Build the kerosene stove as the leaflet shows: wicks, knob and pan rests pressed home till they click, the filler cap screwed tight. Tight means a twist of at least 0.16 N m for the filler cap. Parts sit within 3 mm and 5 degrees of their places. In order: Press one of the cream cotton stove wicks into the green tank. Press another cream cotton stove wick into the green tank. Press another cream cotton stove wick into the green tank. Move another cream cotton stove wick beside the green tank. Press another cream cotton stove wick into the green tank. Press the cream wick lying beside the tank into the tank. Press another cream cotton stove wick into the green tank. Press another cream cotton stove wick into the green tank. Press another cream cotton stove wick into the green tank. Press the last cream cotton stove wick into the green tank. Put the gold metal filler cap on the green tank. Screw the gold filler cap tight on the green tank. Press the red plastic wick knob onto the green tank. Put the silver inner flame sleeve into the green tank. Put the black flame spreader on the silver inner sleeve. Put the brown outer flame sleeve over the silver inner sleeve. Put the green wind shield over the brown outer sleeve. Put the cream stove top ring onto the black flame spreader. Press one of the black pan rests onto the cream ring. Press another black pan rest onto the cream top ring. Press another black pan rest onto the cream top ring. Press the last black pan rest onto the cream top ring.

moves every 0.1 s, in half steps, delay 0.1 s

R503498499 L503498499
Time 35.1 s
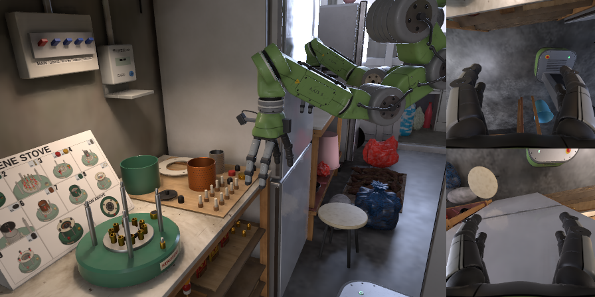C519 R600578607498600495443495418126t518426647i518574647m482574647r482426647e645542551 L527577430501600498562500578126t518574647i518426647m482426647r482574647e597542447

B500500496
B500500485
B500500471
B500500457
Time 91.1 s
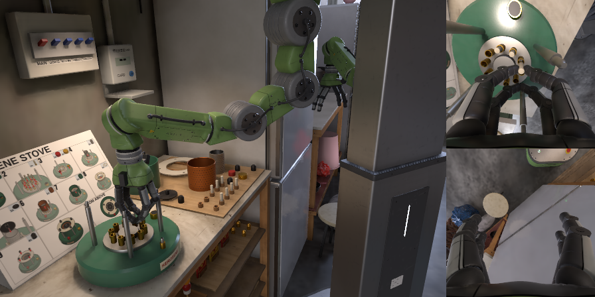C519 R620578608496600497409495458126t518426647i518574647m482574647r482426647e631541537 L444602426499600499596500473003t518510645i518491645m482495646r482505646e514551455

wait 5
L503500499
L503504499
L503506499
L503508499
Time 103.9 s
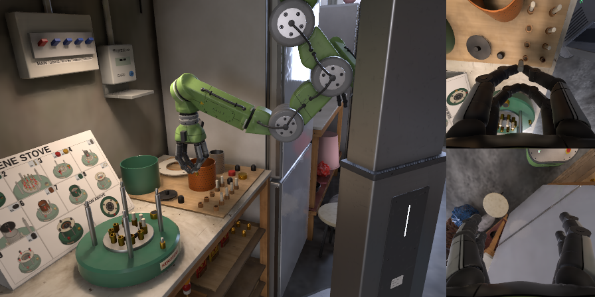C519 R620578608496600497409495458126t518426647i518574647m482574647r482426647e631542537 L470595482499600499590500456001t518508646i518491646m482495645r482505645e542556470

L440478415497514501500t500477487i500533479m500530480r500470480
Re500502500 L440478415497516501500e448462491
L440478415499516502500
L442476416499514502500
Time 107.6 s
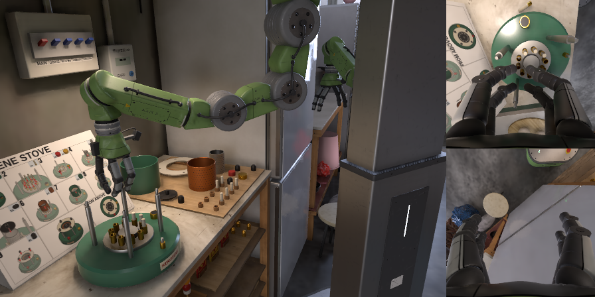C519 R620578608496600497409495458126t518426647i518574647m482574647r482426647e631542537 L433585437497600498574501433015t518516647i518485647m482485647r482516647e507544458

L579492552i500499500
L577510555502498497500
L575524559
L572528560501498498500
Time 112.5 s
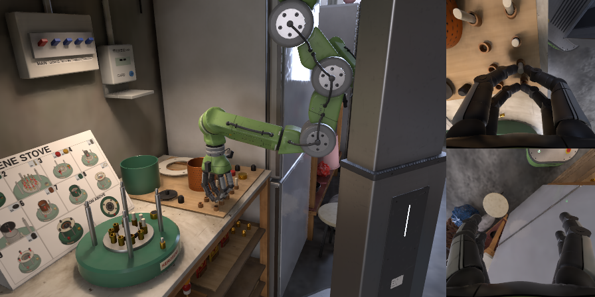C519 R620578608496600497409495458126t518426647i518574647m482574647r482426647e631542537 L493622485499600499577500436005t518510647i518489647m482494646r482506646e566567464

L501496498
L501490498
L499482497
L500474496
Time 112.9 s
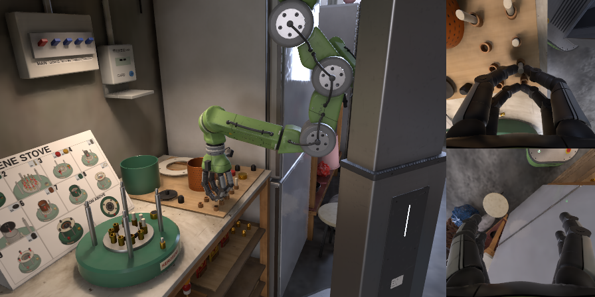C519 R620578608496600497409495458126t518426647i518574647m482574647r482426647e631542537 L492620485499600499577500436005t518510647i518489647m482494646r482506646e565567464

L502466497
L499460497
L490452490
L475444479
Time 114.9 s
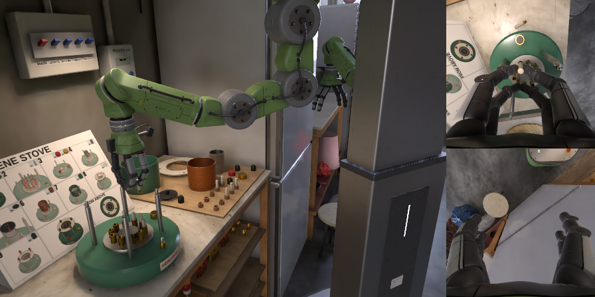C519 R620578608496600497409495458126t518426647i518574647m482574647r482426647e631542537 L436588440500600500574499432005t518510647i518489647m482494646r482506646e509544459

L448540466
L476556482
L496556495
L504542500
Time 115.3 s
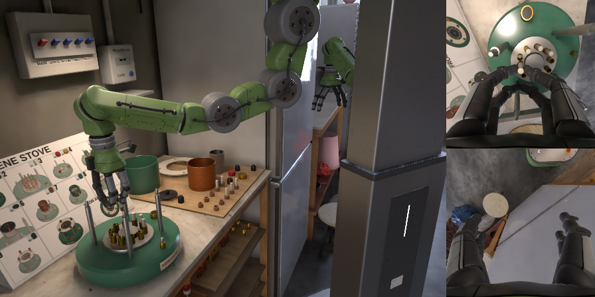C519 R620578608496600497409495458126t518426647i518574647m482574647r482426647e631542538 L427599433500600499573499432005t518510647i518489647m482494646r482506646e499546455

L503524502
L503510502
hold
hold
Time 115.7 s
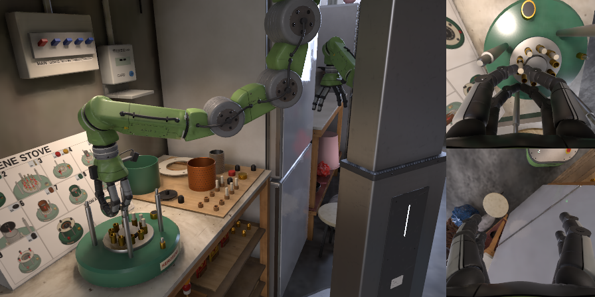C519 R620578608496600497409495458126t518426647i518574647m482574647r482426647e631542537 L427602434499600499573500432005t518510647i518489647m482494646r482506646e500548455

hold
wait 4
L503496499
hold
hold
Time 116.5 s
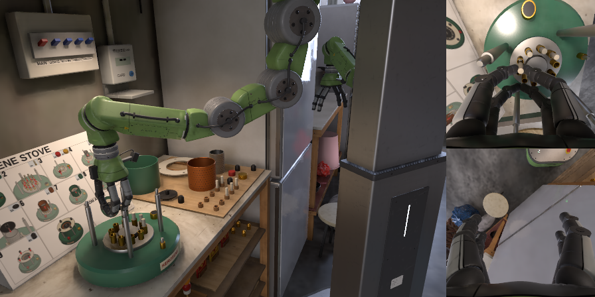C519 R620578608496600497409495458126t518426647i518574647m482574647r482426647e631542537 L427602434499600499573500432005t518510647i518489647m482494646r482506646e500548455

hold
L504502500
L504504500
L503506499
L500506500
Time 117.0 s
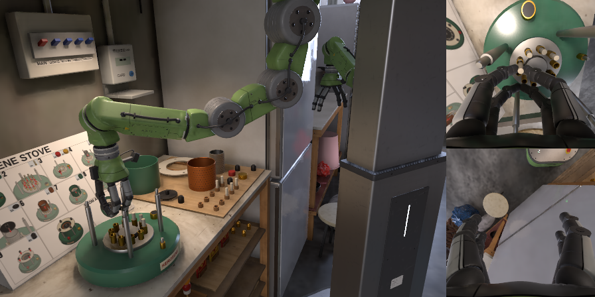C519 R620578608496600497409495458126t518426647i518574647m482574647r482426647e631542537 L428603434499600499573500432005t518510647i518489647m482494646r482506646e500548455

L502508501
L503508499
L503510499
L503512499
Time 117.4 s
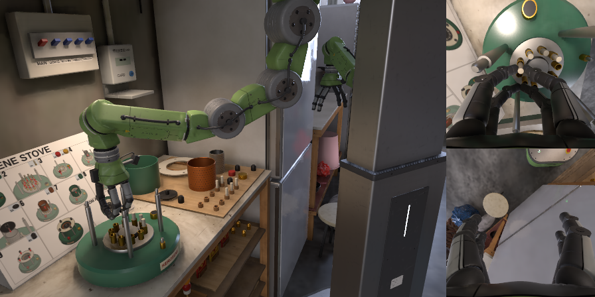C519 R620578608496600497409495458126t518426647i518574647m482574647r482426647e631542537 L428605434499600499573500432005t518510647i518489647m482494646r482506646e500549455

L503514499
L503514499
hold
hold
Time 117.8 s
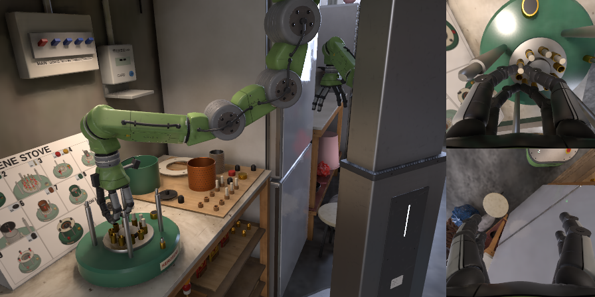C519 R620578608496600497409495458126t518426647i518574647m482574647r482426647e631542537 L428608434499600499573500432005t518510647i518489647m482494646r482506646e500550455

L503498499
hold
hold
L501500498t500484492i500522489m500519489r500481489
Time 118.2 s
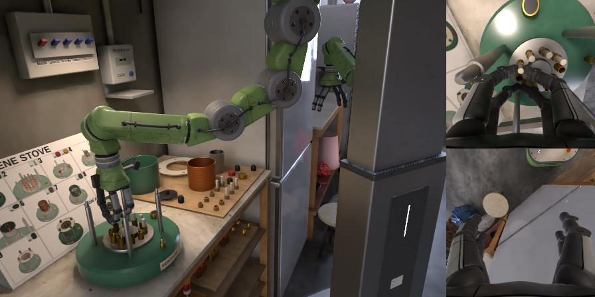C519 R620578608496600497409495458126t518426647i518574647m482574647r482426647e631542537 L428608434499600499573500432005t518510647i518489647m482494646r482506646e501550455

L501502498t500476487i500532481m500529481r500471481
L503502499t500475486i500534480m500530480r500470480
L503502499i500534479
L503502499
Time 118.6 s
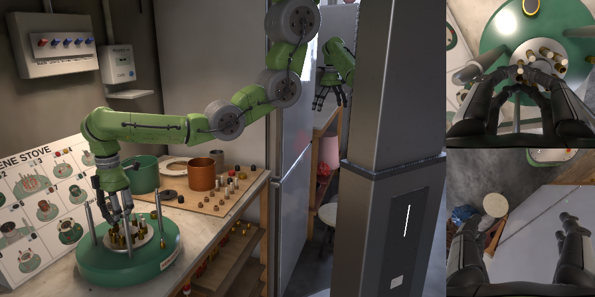C519 R620578608496600497409495458126t518426647i518574647m482574647r482426647e631542538 L427609434499600499573500432003t518509646i518490646m482495645r482505645e500550455

L503504499
L503506499
L503510499
L503514499
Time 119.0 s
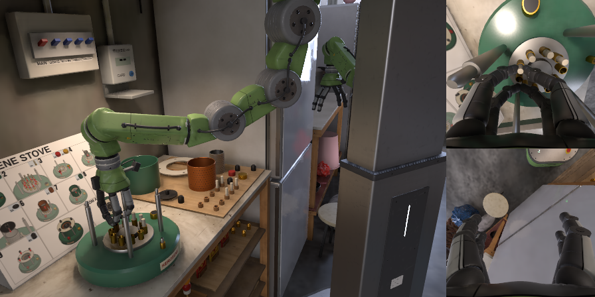C519 R620578608496600497409495458126t518426647i518574647m482574647r482426647e631542538 L427609434499600499573500432003t518509646i518490646m482495645r482505645e500550455

L503516499
L503520499
L504524500
hold
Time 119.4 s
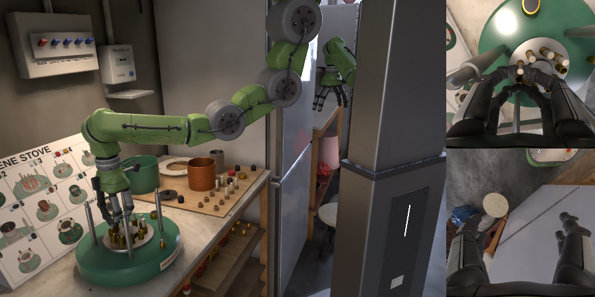C519 R621578608496600497409495458126t518426647i518574647m482574647r482426647e631542538 L427610434498600499573500432003t518509646i518490646m482495645r482505645e500550455

hold
hold
L503518499
L502512501
L502506501
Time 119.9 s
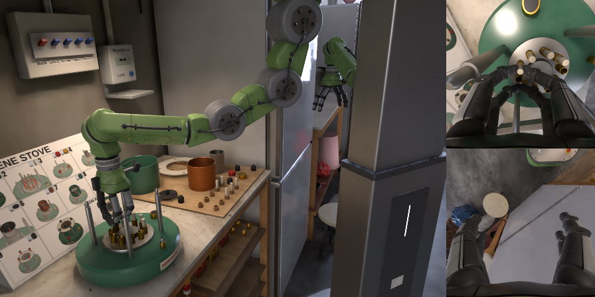C519 R621578608496600497409495458126t518426647i518574647m482574647r482426647e631542538 L427610434499600499573501432003t518508646i518490646m482495645r482505645e500550455

L503504499
L503502499
L503498499
hold
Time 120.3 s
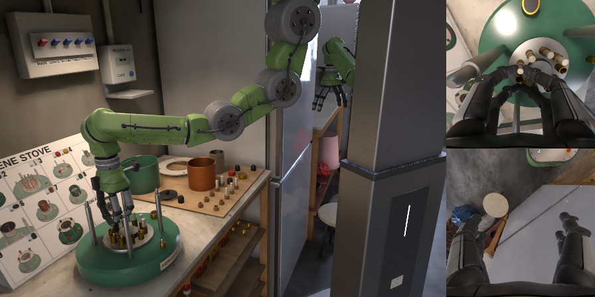C519 R620578608496600497409495458126t518426647i518574647m482574647r482426647e631542538 L427609434499600499573500432003t518509646i518490646m482495645r482505645e500550455

L502498501
hold
L503498499
hold
hold
L503496499
hold
L503496499
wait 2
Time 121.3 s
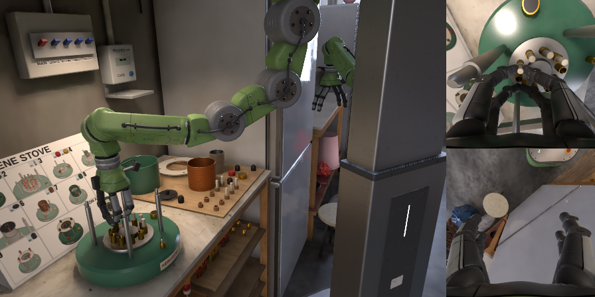C519 R620578608496600497409495458126t518426647i518574647m482574647r482426647e631542538 L427609434499600499573500432003t518509646i518490646m482495645r482505645e501551455

Lt500487494i500519491m500516491r500484491
Lt500499500i500501500m500501500r500499500
Lt500501500i500499500m500499500r500501500
Lt500501500i500499500m500499500r500501500
Lt500501499i500499499m500499499r500501499
Lt500502499i500498499m500498499r500502499
Lt500505499i500495499m500493500r500506500
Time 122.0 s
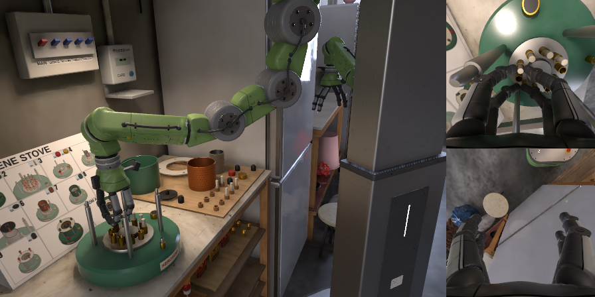C519 R620578608496600497409495458126t518426647i518574647m482574647r482426647e631542537 L427609434499600499573500432009t518512646i518487646m482492645r482508645e501550455

Lt500504500i500496500m500493501r500507501
L503498499i500499500m500494501
Lm500497501r500504501
Lm500498501
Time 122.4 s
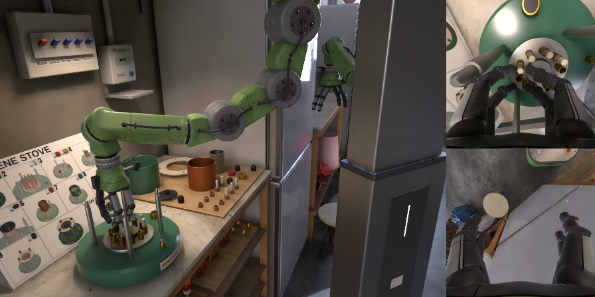C519 R620578608496600497409495458126t518426647i518574647m482574647r482426647e631542537 L428609434499600499573500432016t518516646i518484646m482485646r482515646e501550455

hold
hold
L503478499
L502456501
L502436501
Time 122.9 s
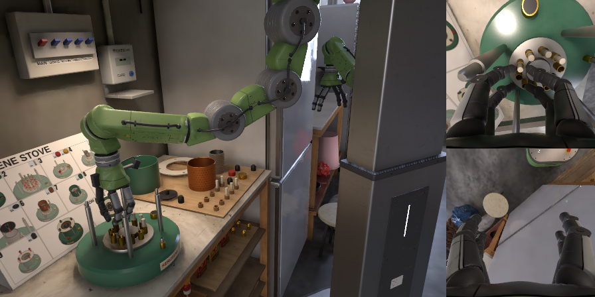C519 R620578608496600497409495458126t518426647i518574647m482574647r482426647e631542537 L427605434499600499573500432016t518516646i518484646m482484647r482516646e501549455

L504422500
L513414505500498500500
L526416515500496500500
L549436531501490498500
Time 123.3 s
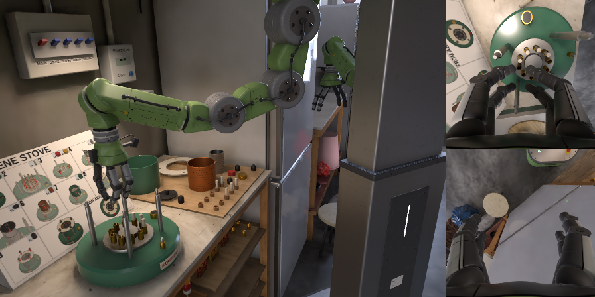C519 R620578608496600497409495458126t518426647i518574647m482574647r482426647e631542537 L430588436498600498574501433016t518516646i518484646m482484647r482516646e502544456

L568462546501486498500
L572492560501478498500
L564516569501472498500
L557532574502470497500
